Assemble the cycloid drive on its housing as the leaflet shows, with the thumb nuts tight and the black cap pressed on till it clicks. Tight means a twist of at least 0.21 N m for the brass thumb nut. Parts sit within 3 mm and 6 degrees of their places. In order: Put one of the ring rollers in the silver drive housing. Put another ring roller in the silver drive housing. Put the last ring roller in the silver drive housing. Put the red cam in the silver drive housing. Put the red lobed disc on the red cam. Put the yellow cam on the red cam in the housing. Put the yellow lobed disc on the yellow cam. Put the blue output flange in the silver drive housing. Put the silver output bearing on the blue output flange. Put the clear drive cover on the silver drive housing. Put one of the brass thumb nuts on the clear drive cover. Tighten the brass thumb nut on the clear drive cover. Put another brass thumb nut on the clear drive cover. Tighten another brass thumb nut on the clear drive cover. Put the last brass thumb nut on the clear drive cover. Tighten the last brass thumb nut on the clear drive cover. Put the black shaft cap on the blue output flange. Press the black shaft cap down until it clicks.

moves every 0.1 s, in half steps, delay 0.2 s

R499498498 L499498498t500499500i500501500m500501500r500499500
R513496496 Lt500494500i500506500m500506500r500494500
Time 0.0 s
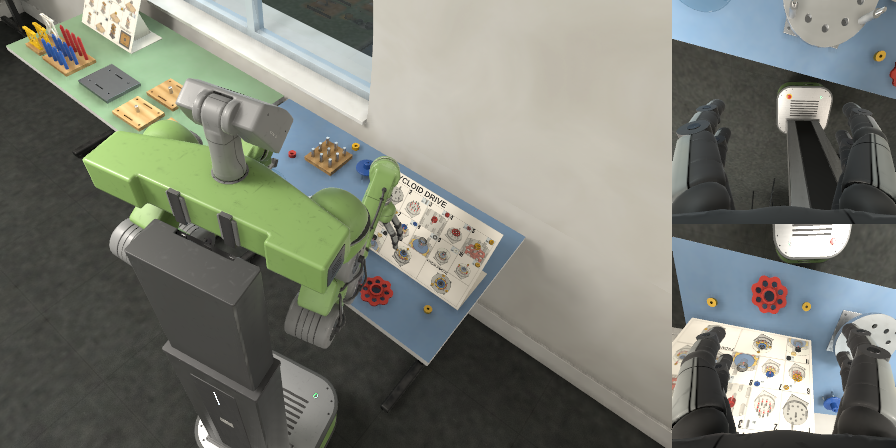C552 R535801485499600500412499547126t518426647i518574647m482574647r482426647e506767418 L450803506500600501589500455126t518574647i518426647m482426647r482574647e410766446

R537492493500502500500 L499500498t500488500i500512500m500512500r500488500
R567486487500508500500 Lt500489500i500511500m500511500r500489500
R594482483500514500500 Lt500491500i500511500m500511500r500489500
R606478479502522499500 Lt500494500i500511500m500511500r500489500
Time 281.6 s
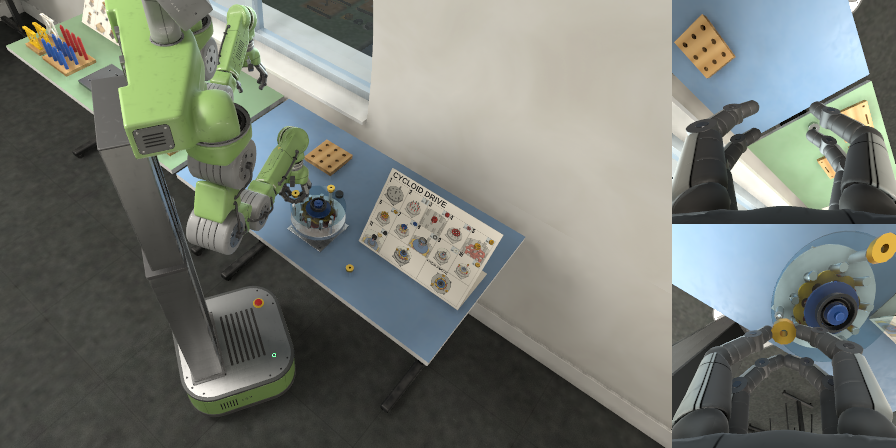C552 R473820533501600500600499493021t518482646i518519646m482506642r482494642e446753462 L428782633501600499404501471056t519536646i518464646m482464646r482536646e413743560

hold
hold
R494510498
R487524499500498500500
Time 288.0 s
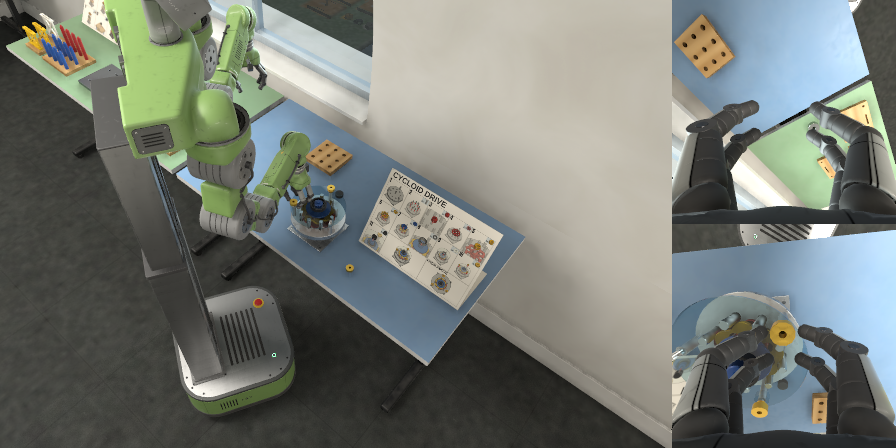C552 R473832545499600500415499553032t518476647i518524647m482522646r482478646e449764470 L428782633501600499404501471056t519536646i518464646m482464646r482536646e413743560

R479498498502378501500
R481498495502380501500m500501500r500499500
R483500489500380500500
R484500487500380500500
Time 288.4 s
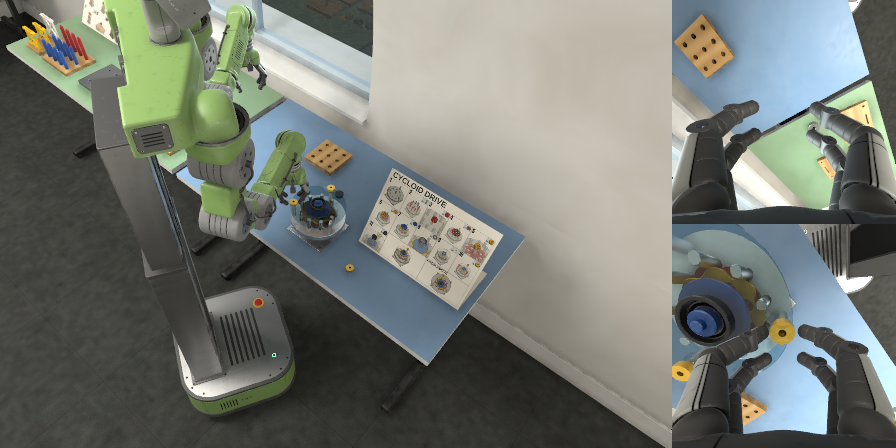C552 R467832544499600499410499457032t518476647i518524647m482524647r482476647e447763469 L428782633501600499404501471056t519536646i518464646m482464646r482536646e413743560

R487498484500380500500
R490498481502380501500
R493500478500380500500
R496500477500380500500
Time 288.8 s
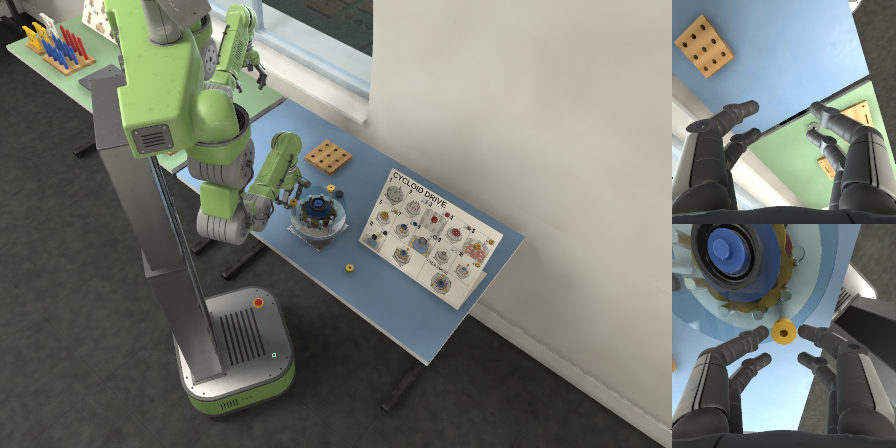C552 R465831540499600499465499406032t518476647i518524647m482524647r482476647e446762466 L428782633501600499404501471056t519536646i518464646m482464646r482536646e413743560

R500500478500380500500
R506500479500378500500e499484487
R510500480500378500500
R512500485500380500500
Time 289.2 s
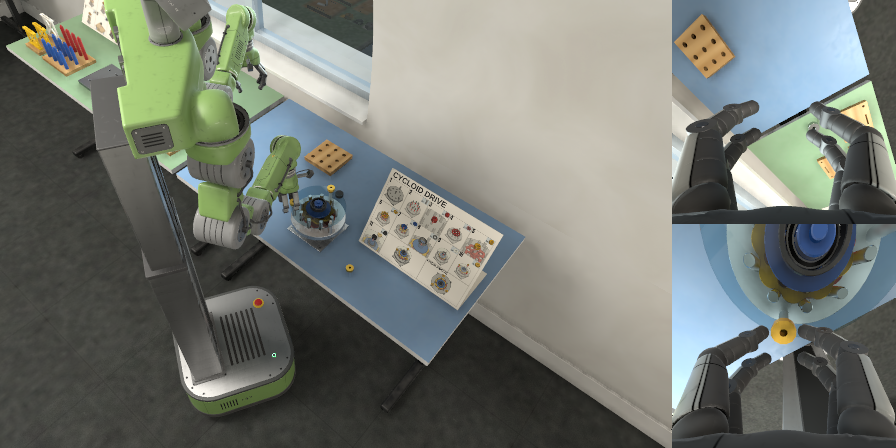C552 R466832535500600499551499414032t518476647i518524647m482524647r482476647e446760463 L428782633501600499404501471056t519536646i518464646m482464646r482536646e413743560

R514500491500380500500
R517500494500380500500
R520498499500380500500
R517498500500388500500
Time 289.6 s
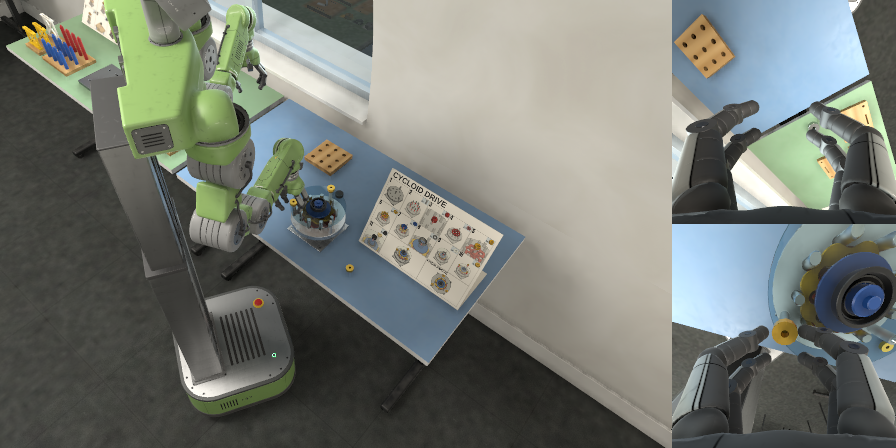C552 R472832533501600499600499496032t518476647i518524647m482524647r482476647e446757463 L428782633501600499404501471056t519536646i518464646m482464646r482536646e413743560

R511498500500428500500
hold
R500498500500496500500
hold
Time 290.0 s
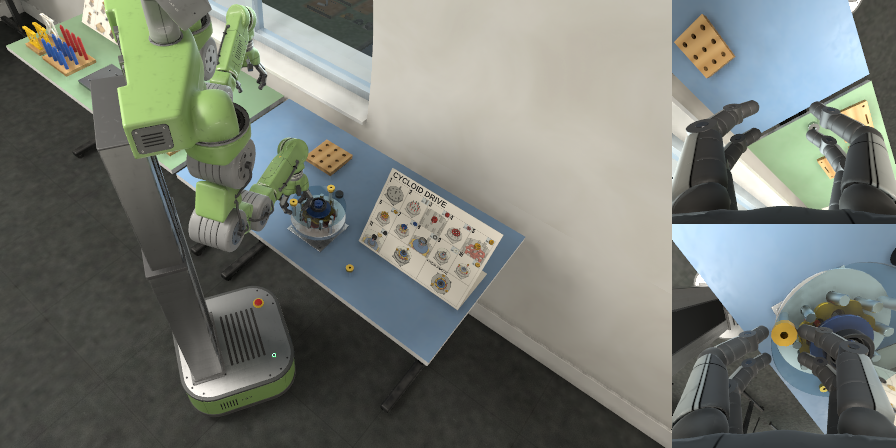C552 R474832534501600500593499538032t518476647i518524647m482524647r482476647e447756464 L428782633501600499404501471056t519536646i518464646m482464646r482536646e413743560

hold
R500500496502502501500t500503500i500497500m500497500r500503500
R500500496502506501500t500505500i500495500m500495500r500505500
R497500497500510500500t500505500i500495500m500495500r500505500
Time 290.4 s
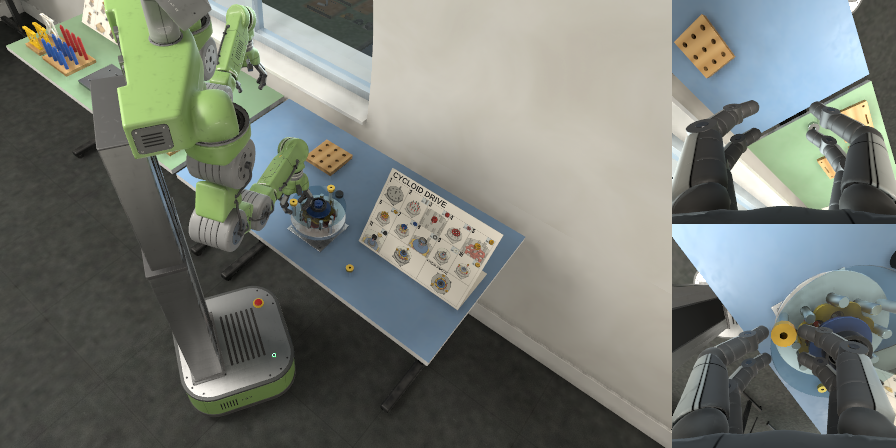C552 R474832534501600500593499537031t518477647i518523647m482524647r482477647e447756464 L428782633501600499404501471056t519536646i518464646m482464646r482536646e413743560

R495498496500514500500t500505500i500495500m500495500r500505500
R493498497500530500500t500499500i500499500m500495500r500505500
R491498496500550500500t500501500i500497499m500499500r500501500
R486498499500578500500t500511496i500484494m500488495r500513495
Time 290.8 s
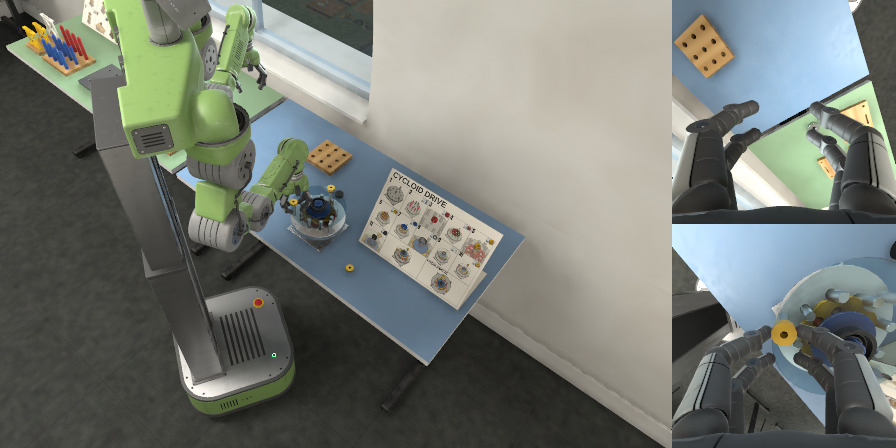C552 R473832534501600500597499525024t518480647i518521647m482518647r482483647e447756463 L428782633501600499404501471056t519536646i518464646m482464646r482536646e413743560

R481500499500602500500t500520492i500472487m500476488r500524488
R480498501500614500500t500523489i500467483m500472485r500528485
R481498504500618500500t500520491i500469485m500484491r500516491
R484498507500618500500t500518492i500472487m500487494r500513493
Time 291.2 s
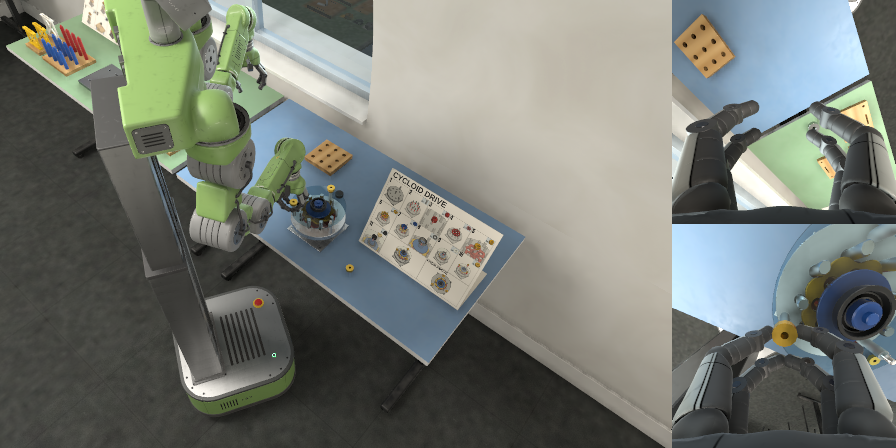C552 R469832534501600499586499448020t518483646i518519646m482505641r482495642e446758463 L428782633501600499404501471056t519536646i518464646m482464646r482536646e413743560

R487498510500618500500t500517492i500474488m500489494r500511494
R489498511500618500500t500516493i500475489m500490495r500510495
R493498512500618500500t500515494i500476490m500490496
R498498512500618500500m500491496r500509496
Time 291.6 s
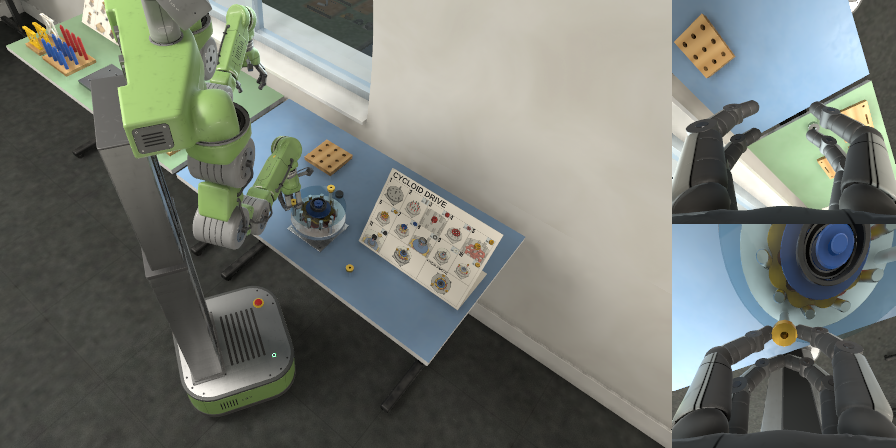C552 R465832537500600499517499401020t518482646i518518646m482506642r482495642e446761464 L428782633501600499404501471056t519536646i518464646m482464646r482536646e413743560

R499498513500618500500e502500516
R504500512500620500500i500478491
R508500512500620500500i500479491m500492496r500508496
R513498510500618500500
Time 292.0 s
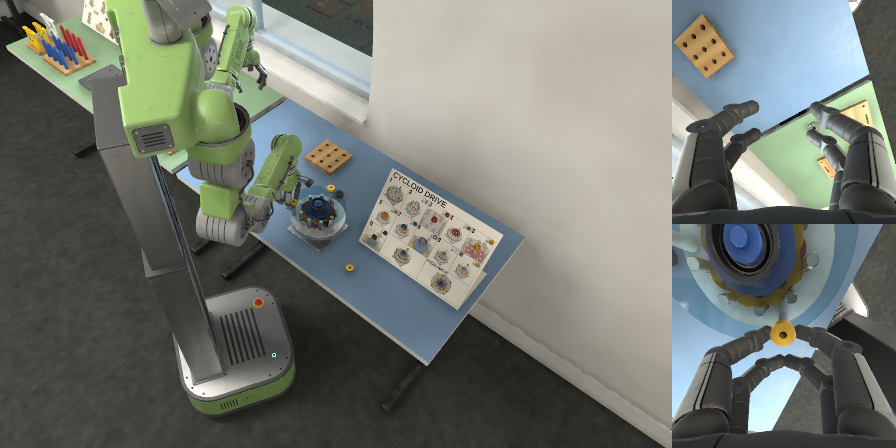C552 R465832541499600499444499417020t518482647i518518646m482506642r482495642e446762467 L428782633501600499404501471056t519536646i518464646m482464646r482536646e413743560

R514498508500618500500
R516498504500618500500t500515494i500480492m500493497r500507497
R515498499500618500500
R515498495500618500500
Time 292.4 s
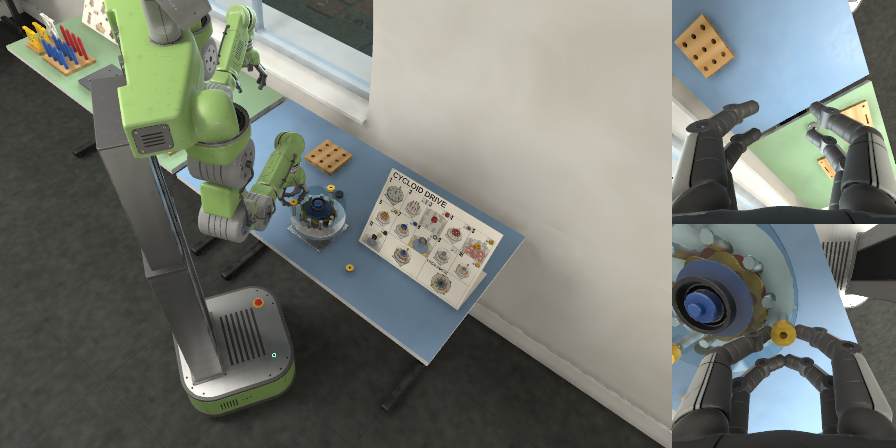C552 R469832545499600500400499500020t518482647i518518646m482506642r482494642e448763469 L428782633501600500404501471056t519536646i518464646m482464646r482536646e413743560

R516498491500618500500
R513498488500618500500
R512498485500618500500
R509498482500616500500
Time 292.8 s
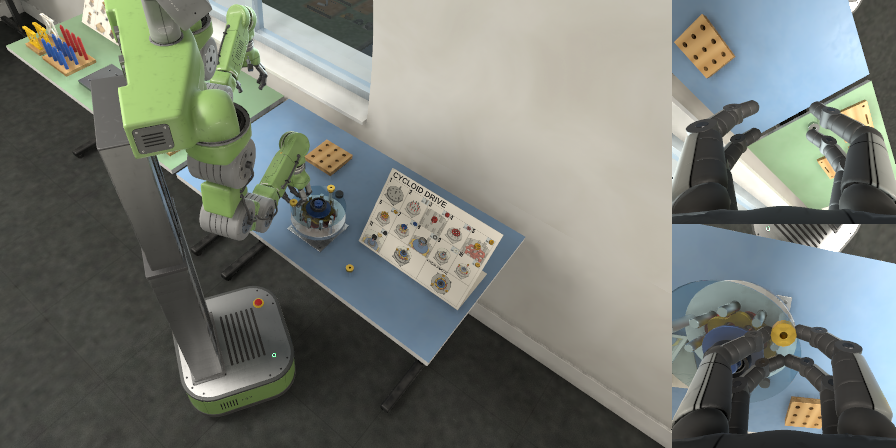C552 R474832544499600501427499568020t518482647i518518647m482506642r482494642e448765469 L428782633501600499404501471056t519536646i518464646m482464646r482536646e413743560

R505498481500618500500
R502498479500618500500
R497498480500618500500
R493498480500618500500
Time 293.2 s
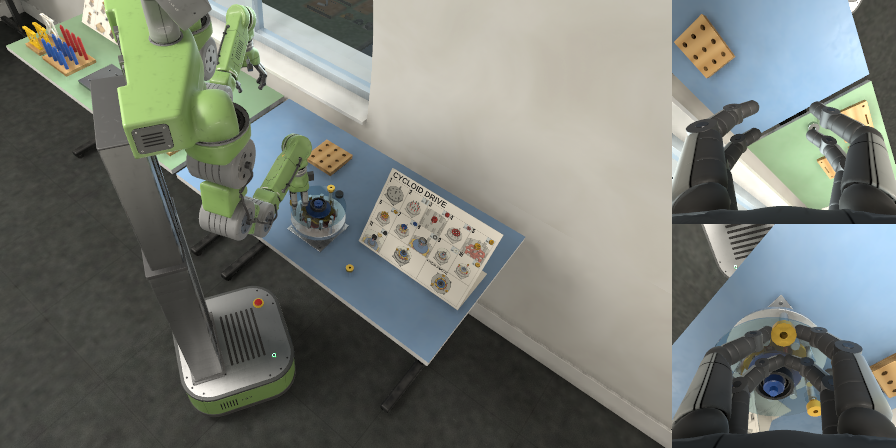C552 R477832539500600501515499599020t518482647i518518647m482506642r482494642e448767466 L428782633501600499404501471056t519536646i518464646m482464646r482536646e413743560

R489498483500610500500
R491498490500570500500t501513494i499481492m500494497r500506497
hold
hold
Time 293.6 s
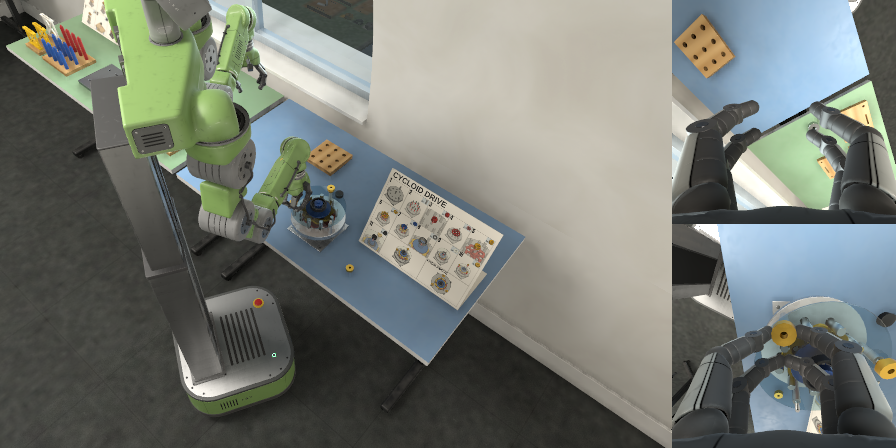C552 R476832536501600501570499572020t518482646i518518647m482506642r482494642e447769464 L428782633501600499404501471056t519536646i518464646m482464646r482536646e413743560

Rt500514494i499479491m500493496r500507496
R499498497500498500500t500511496i499483493m500494497r500506497
R500498500500486500500t500504499i500494498m500498499r500502499
R502496501500468500500t500499500i500501500m500501500r500499500
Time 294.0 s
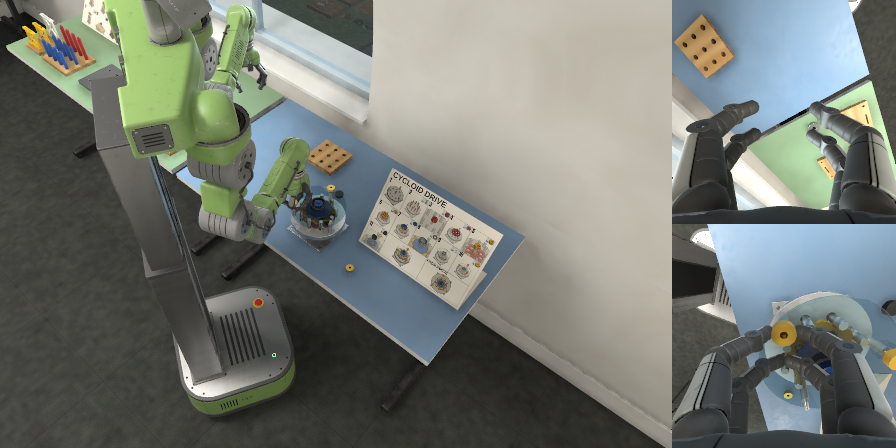C552 R476832536501600501571499571021t518482646i518518647m482506642r482494642e447769464 L428782633501600499404501471056t519536646i518464646m482464646r482536646e413743560

R504496506500432500500t500499500i500501500m500501500r500499500
R506498513500400500500t500498500i500501500m500502500r500498500
R505500515500384500500t500498500i500502500m500502500r500498500e506484517
R502500516500380500500t500495499i500504499m500508501r500492501
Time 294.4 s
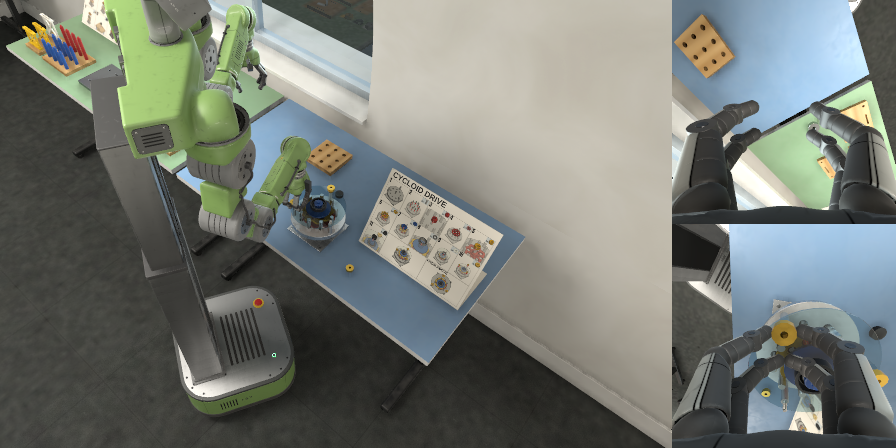C552 R477832539501600501531499595026t518480647i518521647m482508642r482492642e448768466 L428782633501600500404501471056t519536646i518464646m482464646r482536646e413743560

R496500516500378500500t500495500i500503500m500511503r500488503
R492498516502378501500t500498500m500511503r500488503
R487498512500380500500m500508503r500491503
R486498509500380500500m500505502
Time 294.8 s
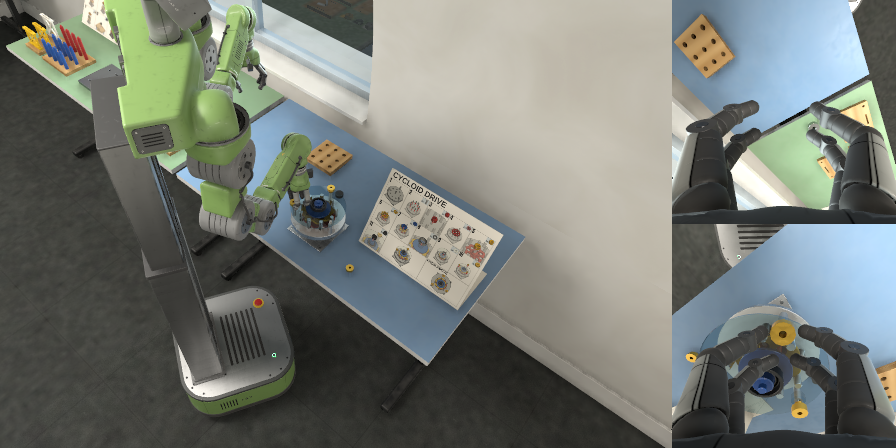C552 R475832543499600501446499584034t518475646i518524647m482518645r482482645e449765469 L428782633501600499404501471056t519536646i518464646m482464646r482536646e413743560

R483498506500380500500t500501500m500503501r500497501
R480500503500380500500m500502500
R479500498500380500500
R479498494500380500500m500501500
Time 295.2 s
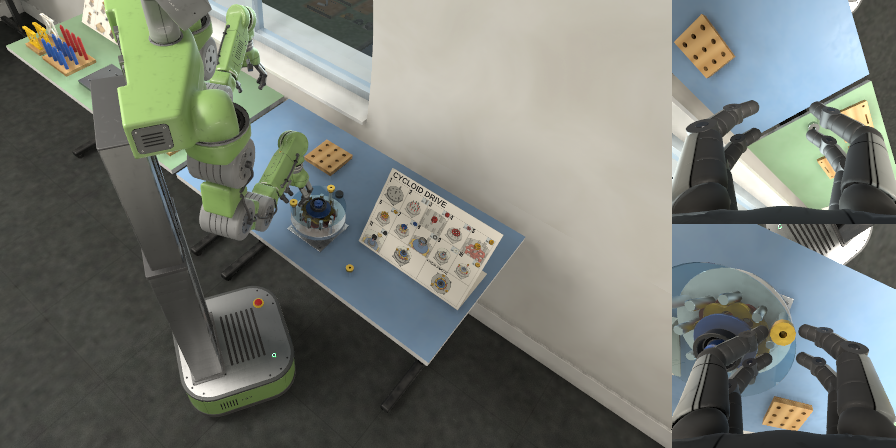C552 R470832545499600500401499512033t518476646i518524647m482523646r482477646e448764470 L428782633501600499404501471056t519536646i518464646m482464646r482536646e413743560

R481498493502380501500
R485500488502378501500
R487500484500378500500e496486488
R488500480500380500500
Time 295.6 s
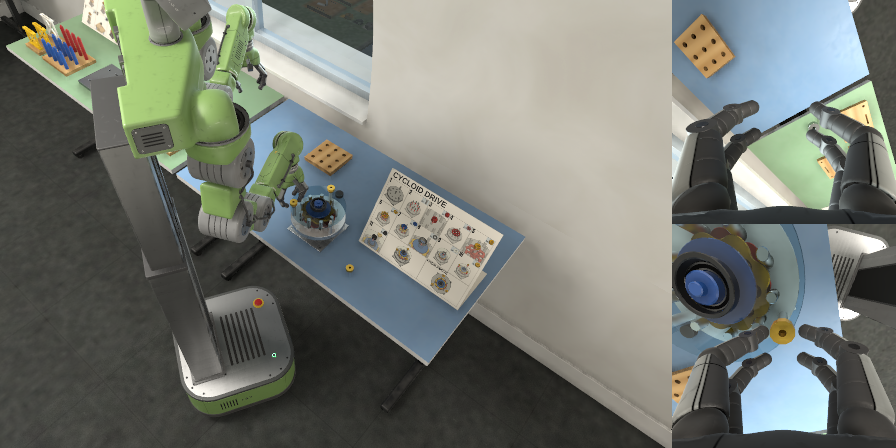C552 R466832543499600500428499431032t518476646i518524647m482524646r482477647e447763468 L428782633501600499404501471056t519536646i518464646m482464646r482536646e413743560

R493500480500380500500
R498500478500380500500
R502498477500380500500
R506498479500380500500
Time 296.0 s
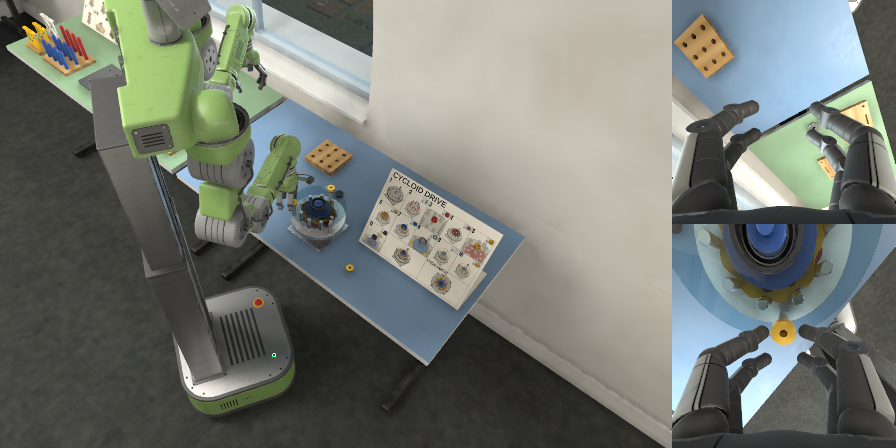C552 R465832537500600499508499400032t518476646i518524647m482524646r482477647e446760465 L428782633501600499404501471056t519536646i518464646m482464646r482536646e413743560

R511498483500380500500
R513500484500378500500
R515500489500378500500
R518500492500380500500
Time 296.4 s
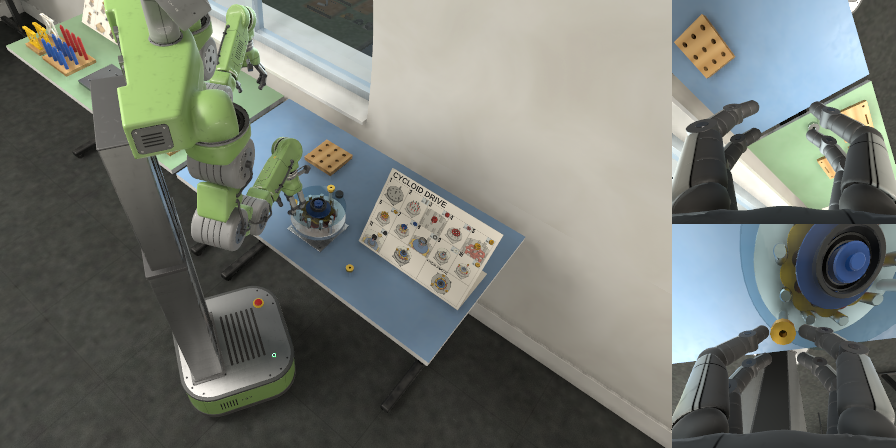C552 R468832533501600499582499443032t518476646i518524647m482524646r482477647e446759462 L428782633501600499404501471056t519536646i518464646m482464646r482536646e413743560

R519500496500380500500
R515500499500388500500
R508500501500428500500
hold
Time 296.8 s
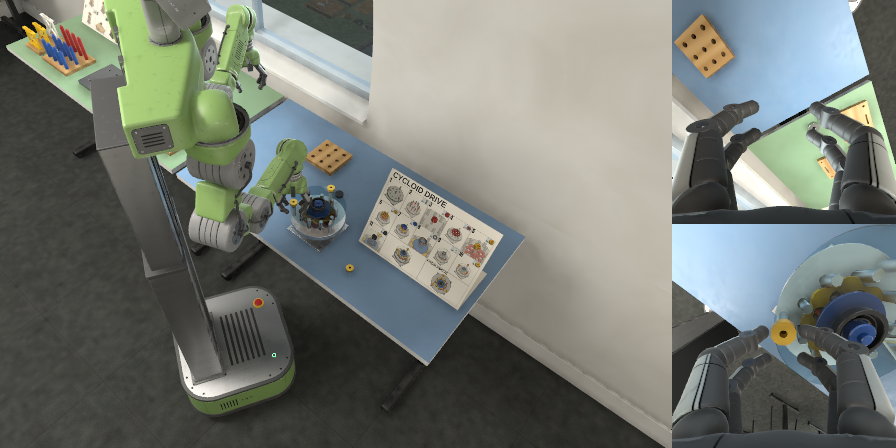C552 R474832534501600500595499532032t518476646i518524647m482524646r482477647e447756463 L428782633501600499404501471056t519536646i518464646m482464646r482536646e413743560

R501500498500496500500
hold
R499498497
Rt500502500i500496499m500498500r500503500
